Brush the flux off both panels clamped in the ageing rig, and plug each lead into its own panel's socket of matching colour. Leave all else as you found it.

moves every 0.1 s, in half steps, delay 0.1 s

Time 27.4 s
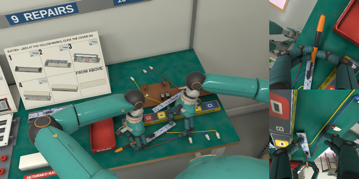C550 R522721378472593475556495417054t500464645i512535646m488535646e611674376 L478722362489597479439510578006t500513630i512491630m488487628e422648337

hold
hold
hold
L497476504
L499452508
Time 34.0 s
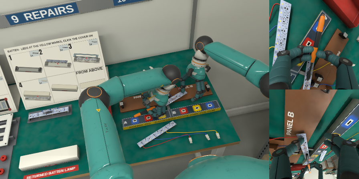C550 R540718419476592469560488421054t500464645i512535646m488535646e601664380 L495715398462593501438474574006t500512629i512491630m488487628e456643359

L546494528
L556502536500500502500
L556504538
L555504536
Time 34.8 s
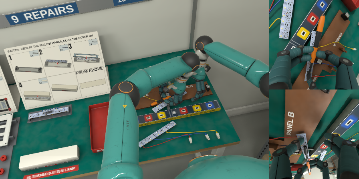C550 R540718419476592469560488421055t500464646i512535646m488535646e601664380 L513714410461592500438474574006t500512629i512491630m488487628e480645363

L494520499
L496512499
hold
Rt500494500
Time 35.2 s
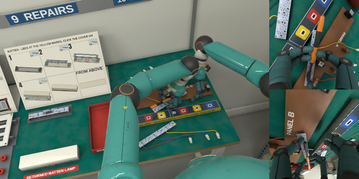C550 R540718419476592469560488421054t500464646i512535646m488535646e601664380 L513717409461592501438474574006t500512629i512491630m488487628e479647362

hold
L496502499
L485504493
L474506485
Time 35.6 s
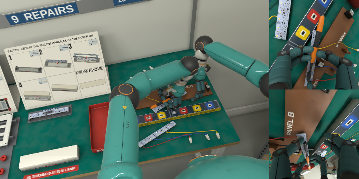C550 R540718419476592469560488421055t500463645i512535646m488535646e601664380 L512718409462592501438474574006t500512629i512491630m488487628e478647362

L469506480
L469502480
L469500480
L469502480
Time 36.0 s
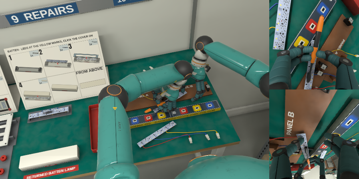C550 R540718419476592469560488421055t500463645i512535646m488535646e601664380 L505718405462592501438473574006t500512629i512491630m488487627e470647362

L467502480
L467502480
Rt500495501 L469500480
L471496483
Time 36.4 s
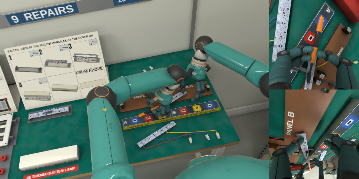C550 R540718419476592469560488421055t500463645i512535646m488535646e601664380 L498718400462592501438473574006t500512629i512491631m488487627e461646360

L482476489
L496458497
Rt500495501 L522470514
L543494530
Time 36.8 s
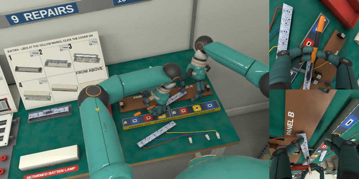C550 R540718419476592469560488421055t500463645i512535646m488535646e601664380 L496712398462592501438473574006t500512629i512491630m488487628e456642359

Rt500496501 L554504540
L556504540
L556504538500500500500
L551506535
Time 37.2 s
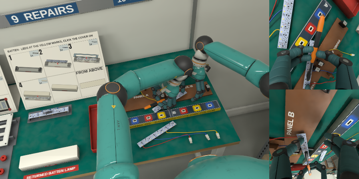C550 R540718420476592469560488421054t500464645i512535646m488535646e601664380 L508713406461592500438474574006t500512629i512491630m488487628e470644362

Rt500496501 L531512522
L508520510
L496526501
L490526498
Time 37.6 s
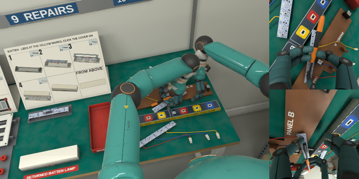C550 R540718420476592469560488421054t500464646i512535646m488535646e601664380 L513716410461592500438474574006t500512629i512491630m488487628e480646363

L481518491
L473508483
L467502480t500489494i500515491m500506498
L467500480
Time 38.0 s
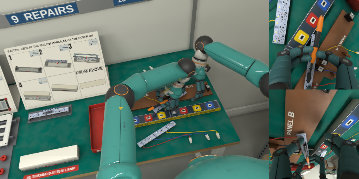C550 R540718420476592469560488421054t500464646i512535646m488535646e601664380 L508719407462592501438474574006t500512629i512491630m488487627e475648362

L467500480
L469500480
Rt500497500 L469500480
L469500482
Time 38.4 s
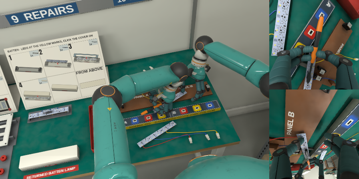C550 R540718420476592469560488421054t500464646i512535646m488535646e601664380 L502718403462592501438474574006t500512629i512491631m488487628e465646361

L469502482
Rt500497501 L471498483
L480476486
L497458495
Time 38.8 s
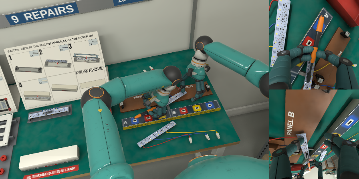C550 R540718420476592469560488421054t500464645i512535646m488535646e601664380 L495717398462592500438474574006t500512629i512491631m488487628e457645359

L526470515
L548492529
L556502536
L556504536
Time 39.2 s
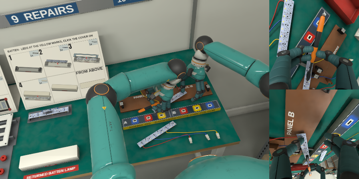C550 R540718420476592469560488421054t500464645i512535646m488535646e601664380 L502712402461592500438474574006t500512629i512491631m488487628e462643360

L556506536
L553506534
L531514522
L508522510
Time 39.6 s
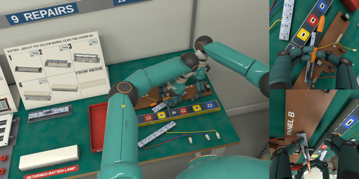C550 R540718420476592469560488421054t500464645i512535646m488535646e601664380 L513713409461592500438474574006t500512629i512491631m488487628e478645363

L496528501
L491528496i500515490
L479518490
L471506483
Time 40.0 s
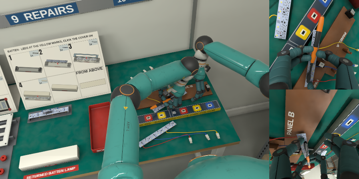C550 R540718420476592469560488421054t500464645i512535646m488535646e601664380 L512719409461592500438474574006t500512629i512491631m488487628e479648362

L467502480
L467502480
L467500480
L469500480
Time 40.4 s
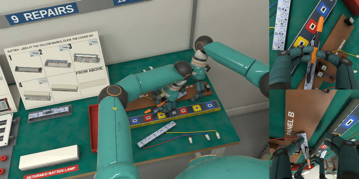C550 R540718420476592469560488421054t500464645i512535646m488535646e601664380 L505719405462592501438474574006t500512629i512491631m488487627e470647362

L469500480
L469500480
L469500480i500515488m500506498
L471496481
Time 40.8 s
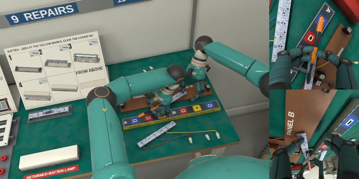C550 R540718420476592469560488421054t500464645i512535646m488535646e601664380 L498718400462592501438474574006t500512629i512491631m488487627e461646360

L482476487
L498458498
L523468516
L543490530
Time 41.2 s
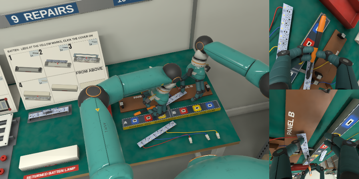C550 R540718420476592469560488421054t500464645i512535646m488535646e601664380 L496712398462592501438474574006t500512629i512492630m488487628e456643359

L554502538
L554504540
L554504538
L551506535
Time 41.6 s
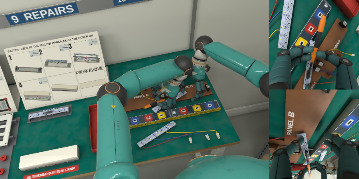C550 R540718420476592469560488421054t500464645i512535646m488535646e601664380 L507713406461592500438474574006t500512629i512492630m488487628e469644362

L531514522
L508522510
L496528501
L492530497i500514491
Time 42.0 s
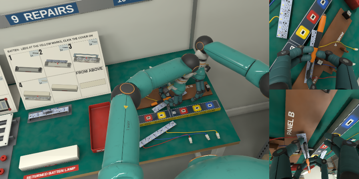C550 R540718420476592469560488421054t500464645i512535646m488535646e601664380 L513716410461592500438474574006t500512629i512492630m488487628e480646363

L481520491
L472508485
L467500482
L467500480
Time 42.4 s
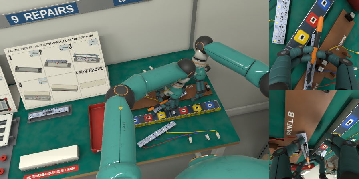C550 R540718419476592469560488421054t500464645i512535646m488535646e601664380 L509719407462592501438474574006t500512629i512491631m488487627e475648362

L467502480
L467502480i500515489
L469500480
L469500480
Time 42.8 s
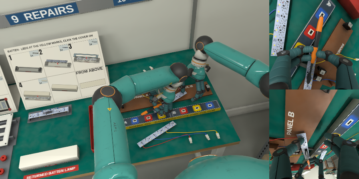C550 R540718420476592469560488421054t500464645i512535646m488535646e601664380 L501719403462592501438474574006t500512629i512491631m488487627e465647361

L469500480
L471496483e469486492
L482474489
L498454498
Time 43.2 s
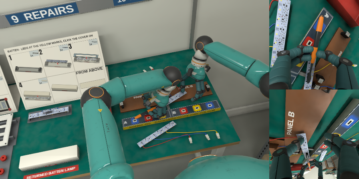C550 R540718420476592469560489421055t500464645i512535646m488535646e601664380 L495717398462592501438474574006t500512629i512491631m488487628e457645359

L526468513
L544492526
L531502520
L511502508
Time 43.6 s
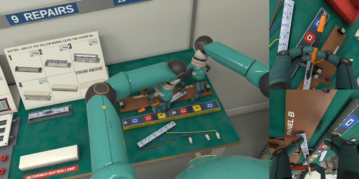C550 R540718420476592469560489421055t500463646i512535646m488535646e601664380 L501712401461592500438474574006t500512629i512491630m488487628e462642360

hold
hold
L522502516
Rt500498500 L545504532
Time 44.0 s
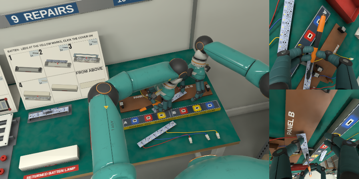C550 R540718420476592469560488421055t500463646i512535646m488535646e601664380 L502712402461592500438474574006t500512629i512491630m488487628e463642361

L556504536
L553506532
L531512520
L509522508
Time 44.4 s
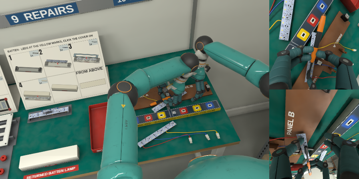C550 R540718420476592469560488421055t500463645i512535646m488535646e601664380 L513713409461592500438474574006t500512629i512491630m488487628e478644363

L496530501
L492532499
L481520491
Rt500498501 L471506483
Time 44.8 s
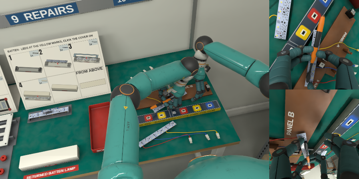C550 R540718419476592469560488421054t500464645i512535646m488535646e601664380 L512719409462592500438474574006t500512629i512491630m488487628e479648363

R500508498 L467500480
L469500480
L469502482
Rt500497501 L467502482
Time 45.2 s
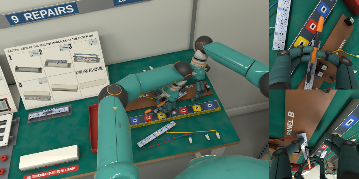C550 R540718419476592469560488421054t500464645i512535646m488535646e601664380 L505719405462592501438474574006t500512629i512491630m488487628e470647362

L467500480
L469500478
L469502478
Rt500497501 L469498480
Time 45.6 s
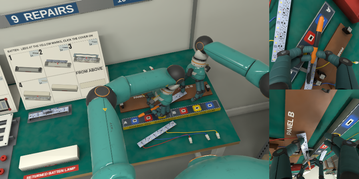C550 R540718419476592469560488421054t500464645i512535646m488535646e601664380 L498719400462592501438474574006t500512629i512491630m488487627e461645360

L480474488
L496452497
L514458513
L526478527
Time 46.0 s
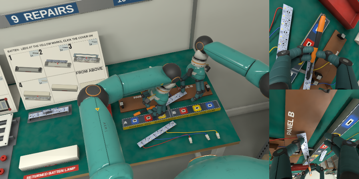C550 R540718419477592469560488421054t500464646i512535646m488535646e601664380 L495712398462592501438474574006t500512629i512491630m488487628e456642359

L530482528
L525476519
L515482509
hold
